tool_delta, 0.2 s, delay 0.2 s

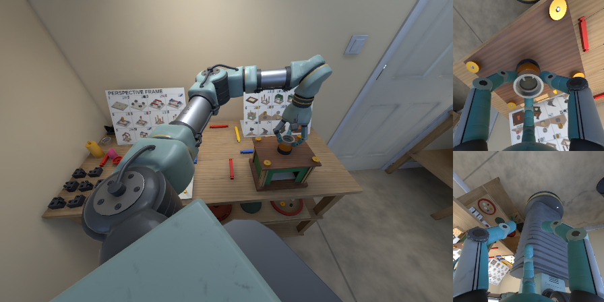R 513 286 -208, -19 96 22, -77 0 -64, 49, tips 0 -33 147, 28 16 147, -28 16 146. L 238 386 450, 0 100 0, -100 0 -9, 43, tips 0 29 146, 25 -15 146, -26 -14 146. Base. Head 50 45. Camera 608, 0 71 71, 100 0 0

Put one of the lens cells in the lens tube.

R500500500500500500501t500501500i500500500m500500500 L501500503500500500507t500504500i504498500m497498500 B500500500
